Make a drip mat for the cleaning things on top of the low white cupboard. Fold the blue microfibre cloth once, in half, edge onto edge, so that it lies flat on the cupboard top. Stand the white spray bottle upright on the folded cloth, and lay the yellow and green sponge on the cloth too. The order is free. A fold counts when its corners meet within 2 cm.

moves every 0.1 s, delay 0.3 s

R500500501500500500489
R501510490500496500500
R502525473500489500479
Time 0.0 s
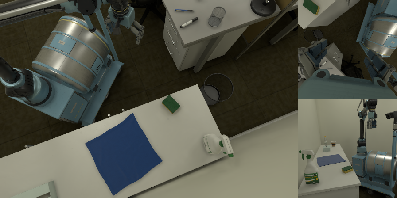C576 R476681369500600500408500540120

R502535461500485500500
R502538458500484500489
R502538458499484500500
R502538458499484500488
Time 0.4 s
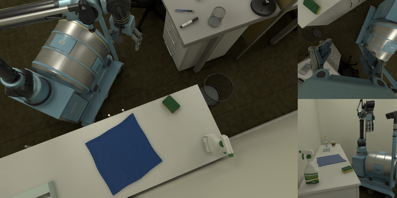C576 R476688361500600500405500530098

R502537458499484500500
R503537458499484500488
R503538458499484500500
R502538458499483500487
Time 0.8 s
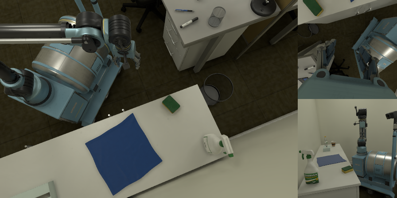C576 R477704343500600501400500507077

R501538459499482500500
R502538459499482501489
R503537460499482501500
R502537461499483500496
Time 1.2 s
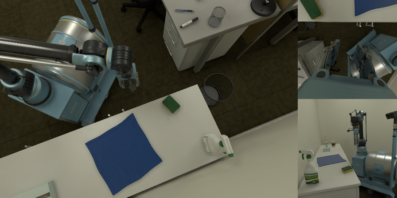C576 R478720325501600501402501482054

R502538462499486500500
R502539461499490500496
R502540461499492500500
R501541463499491500500
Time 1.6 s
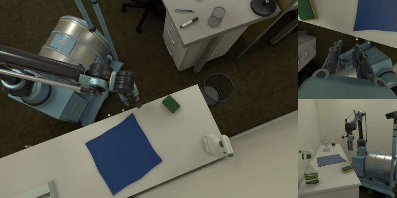C576 R479737308500600500409501458040

R502531473499493500500
R501514488
R500502499500499500500
hold
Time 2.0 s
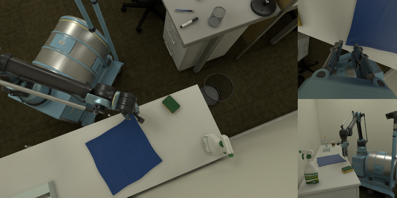C576 R479754291500600500416501446036

R501499501
hold
hold
hold
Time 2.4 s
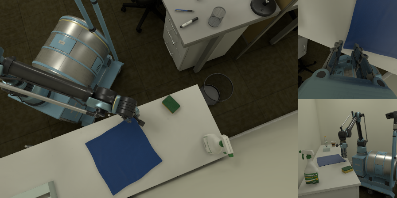C576 R479756290501600501417501444036

R501499502
hold
hold
R501502500
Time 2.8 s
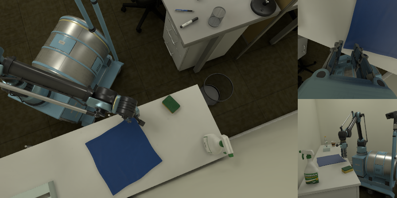C576 R479756290501600500417501445036

R502517500
R503532500
R503532500
R502522501
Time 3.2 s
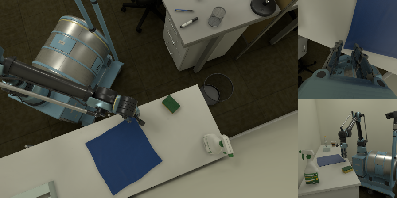C576 R480757290501600500417501445036

R500510501
hold
R500503501500500500500
hold
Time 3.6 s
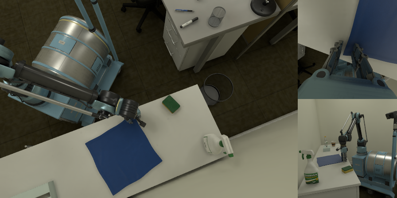C576 R480768290501600500417501445036

R500502501500500500490
R499503500
R498503499500500500480
R498503499
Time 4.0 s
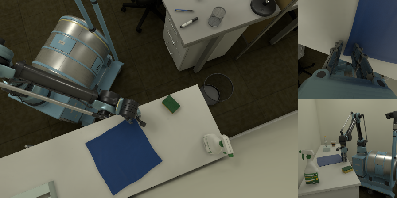C576 R480768290500600500417500444036

R498503499501500500492
R498503499
R498502499500500499495
R498502499
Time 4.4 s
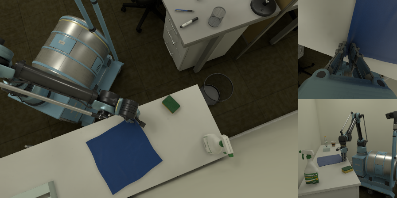C576 R479768289500600500417500444012

R498502499
R498502499
R497501499
R495494498501500499500
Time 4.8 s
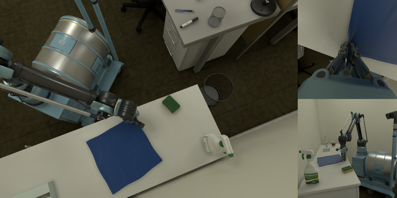C576 R479769289500600500417500444004

R493485496502500498500
R492479496502500497500
R493479496502500497500
R495487498501500498500
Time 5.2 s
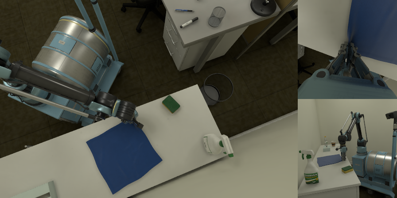C576 R477767288501600501417502444004

hold
hold
hold
hold
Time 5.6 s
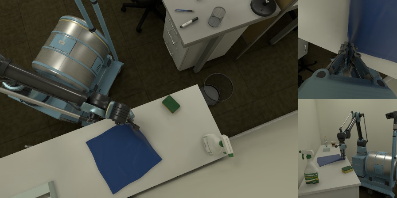C576 R474760286504600503417505445004

R488484492503500495500
R474470483507500489500
R464466477509500486500
R463472476509500486500
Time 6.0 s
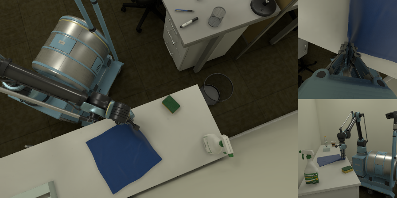C576 R474760286505600503417506444004

R460479475509501486500
R458487474509501485500
R457496473510500484500
R457503472510500485500
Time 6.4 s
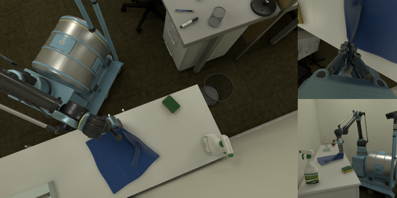C576 R459747276524596516420529447004

R459511473509500486500
R460517474509500486500
R461523475508500489500
R463525476506500492500
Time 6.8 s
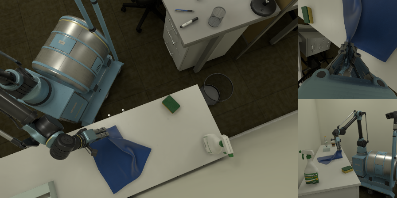C576 R441746264544585529429553453004

R469525480504499495500
R476522484503499496500
R487513491
hold
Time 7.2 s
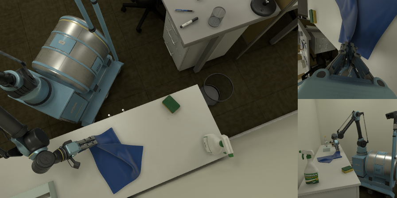C576 R425756254558573538439569460004

R500500501
hold
hold
R499503500
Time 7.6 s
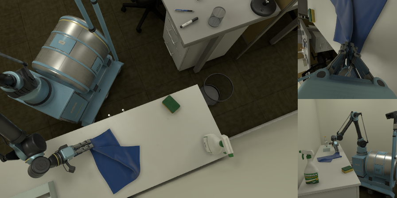C576 R420760250559571539441571461004

R498507498
R498508498
R498506499500500500514
R499503500
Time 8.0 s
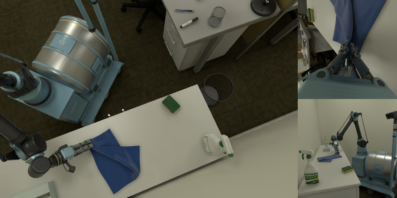C576 R420762250559571539441571461004

R499499500500500500522
R499496499
R497492498500500500504
R493486496
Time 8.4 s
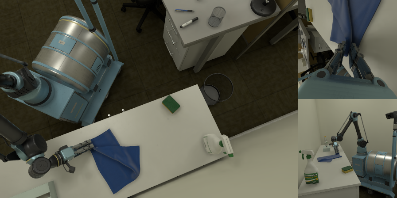C576 R419764249559571539441571461022

R491479495499499500500
R502478496495494502500
R517481499491489505503
R526484502489486506500
